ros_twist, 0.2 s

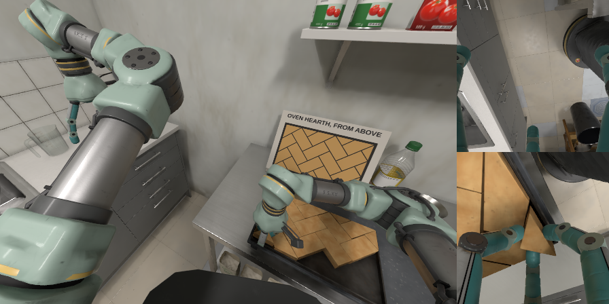R 367 -68 101, 0 0 -100, -17 99 0, 24, tips 0 -19 146, 18 11 146, -17 10 146. L 485 435 379, 0 0 -100, 0 -100 0, 142, tips 0 82 147, 71 -41 147, -71 -41 147. Base. Camera 112 13 628, 77 11 -63, 14 -99 0

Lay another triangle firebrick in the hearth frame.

right_twist: {linear: {x: -0.003, y: -0.006, z: -0.005}, angular: {x: 0.00, y: 0.00, z: 0.00}}
right_gripper: {position: 0.009}
right_thumb: {thumb_x: -0.005, thumb_y: -0.014, thumb_z: 0.004}
right_index: {index_x: 0.017, index_y: 0.007, index_z: 0.009}
right_middle: {middle_x: -0.008, middle_y: 0.010, middle_z: 0.002}
left_twist: {linear: {x: 0.000, y: 0.000, z: 0.000}, angular: {x: 0.00, y: 0.00, z: 0.00}}
left_gripper: {position: 0.142}
left_thumb: {thumb_x: 0.000, thumb_y: 0.000, thumb_z: 0.000}
left_index: {index_x: 0.000, index_y: 0.000, index_z: 0.000}
left_middle: {middle_x: 0.000, middle_y: 0.000, middle_z: 0.000}
cmd_vel: {linear: {x: 0.000, y: 0.000}, angular: {z: 0.00}}
